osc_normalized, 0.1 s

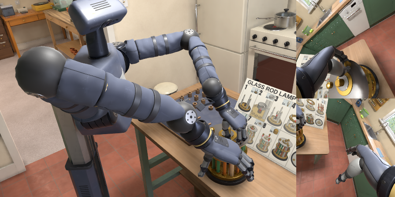R 414 -372 340, 0 0 -100, 100 0 0, 96, tips 15 -12 123, 21 106 124, 4 106 125, -13 107 122, -28 104 102. L 512 -83 201, 0 0 -100, -72 70 0, 11, tips 14 -33 124, 22 -62 125, 5 -58 125, -10 -43 56, -22 -42 51. Base. Camera 286 -917 892, -8 87 -49, 99 3 -11

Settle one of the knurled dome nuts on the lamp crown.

[0.000, 0.000, 0.000, 0.000, 0.000, 0.000, -1.00, 0.000, 0.000, 0.000, 0.000, 0.000, 0.000, 0.000, 0.000, 0.000, 0.000, 0.000, 0.000, 0.000, 0.000, 0.000, 0.005, 0.001, 0.000, 0.001, -0.004, -0.043, 1.00, 0.000, 0.000, 0.000, 0.000, 0.000, 0.000, 0.000, 0.000, 0.000, 0.000, 0.000, 0.000, 0.000, 0.000, 0.000, 0.000, 0.000, 0.000]
